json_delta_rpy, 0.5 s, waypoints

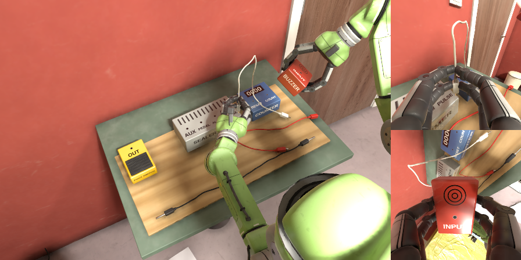R 508 -144 292, 24 63 -74, -80 -30 -52, 63, tips 18 -40 147, 18 39 146, -18 38 147, -18 -41 147. L 610 -18 154, 71 -69 -13, -70 -72 0, 0, tips 18 2 146, 18 -6 146, -18 -12 145, -18 12 145. Base. Camera 25 379 956, 56 -23 -80, -47 -88 -8

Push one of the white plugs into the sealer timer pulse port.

{"right": {"position": {"x": -0.1, "y": -0.3, "z": 1.6}, "rotation": {"roll": 0.0, "pitch": -0.1, "yaw": 0.0}, "grip": 0.38, "thumb": {"thumb_x": 0.5, "thumb_y": 29.5, "thumb_z": -8.1}, "index": {"index_x": 1.0, "index_y": -44.9, "index_z": -15.9}, "middle": {"middle_x": 1.0, "middle_y": -43.9, "middle_z": -16.3}, "ring": {"ring_x": 1.0, "ring_y": 42.2, "ring_z": -13.5}}, "left": {"position": {"x": 44.7, "y": 14.6, "z": -7.8}, "rotation": {"roll": 0.2, "pitch": 0.4, "yaw": 5.4}, "thumb": {"thumb_x": 0.8, "thumb_y": -27.7, "thumb_z": -19.0}, "index": {"index_x": 0.0, "index_y": 39.4, "index_z": -29.0}, "middle": {"middle_x": 0.0, "middle_y": 36.1, "middle_z": -23.2}, "ring": {"ring_x": 0.0, "ring_y": -35.5, "ring_z": -22.2}}, "base": {"forward": 0.1, "left": 0.0, "turn_left": 0.0}}
